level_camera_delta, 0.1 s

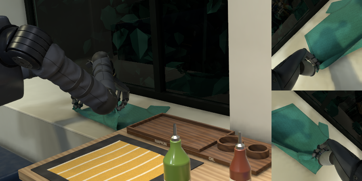R -128 573 1786, -16 98 -15, 73 22 65, 0, tips 16 55 118, 25 49 123, 3 54 124, -12 49 122, -28 52 109. L -316 617 1971, -17 98 -14, -72 -22 -65, 0, tips 13 -46 122, 21 -54 125, 4 -56 125, -12 -50 122, -27 -52 109. Base. Camera 652, -2 27 96, 100 7 0

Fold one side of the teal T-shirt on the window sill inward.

R515506512498500502500t503516489i495489494m501493496r500500500l500500500 L502500502498500502500t507474486i499517492m500509496r500500500l500500500
